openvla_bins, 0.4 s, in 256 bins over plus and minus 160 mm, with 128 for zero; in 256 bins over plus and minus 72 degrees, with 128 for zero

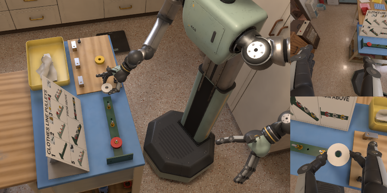R -200 -48 1608, -64 63 43, -49 -78 40, 46, tips 0 -34 145, 23 84 143, 0 30 146, -23 79 145. L 291 219 1040, -72 59 37, -32 -75 57, 126, tips 0 76 145, 23 -74 147, 0 -74 147, -23 -74 147. Base. Camera 1431, 7 -56 -83

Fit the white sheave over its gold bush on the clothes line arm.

142 187 90 130 117 111 63 128 128 128 128 128 128 128 128 128 128 128 128 128 128 128 128 128 128 255 128 128 128 128 128 128 128 128 128 128 128 128 128 128 128
